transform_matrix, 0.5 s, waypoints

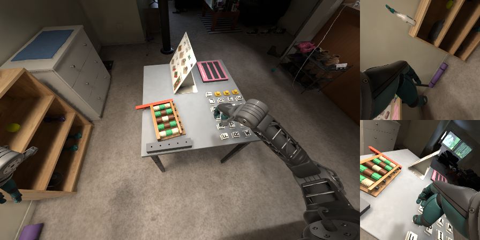R 464 -324 181, 0 0 -100, 99 -16 0, 31, tips 15 24 124, 24 70 125, 6 70 125, -10 40 66. L 427 545 185, -47 16 -87, -28 -96 -2, 21, tips 15 -21 124, 15 -72 125, 7 -44 74, -10 -41 66. Base. Head -20 57. Camera 225 -24 694, 51 -19 -84, -35 -94 0
right matrix: 0.164 0.987 -0.001 0.464 0.987 -0.164 0.000 -0.324 -0.001 -0.001 -1.000 0.181; gripper: 0.031; thumb: 0.015 0.024 0.124; index: 0.024 0.070 0.125; middle: 0.006 0.070 0.125; ring: -0.010 0.040 0.066
left matrix: 0.837 -0.283 -0.469 0.427 -0.236 -0.959 0.156 0.545 -0.494 -0.020 -0.869 0.185; gripper: 0.021; thumb: 0.015 -0.021 0.124; index: 0.015 -0.072 0.125; middle: 0.007 -0.044 0.074; ring: -0.010 -0.041 0.066
base: 0.000 0.000 0.000
head: -0.355 1.001

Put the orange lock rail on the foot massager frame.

right matrix: 0.161 0.987 -0.002 0.464 0.987 -0.161 -0.003 -0.324 -0.003 -0.001 -1.000 0.181; index: 0.023 0.070 0.125; ring: -0.010 0.040 0.065
left thumb: 0.014 -0.021 0.124; ring: -0.010 -0.040 0.066
base: 0.000 0.000 -0.253
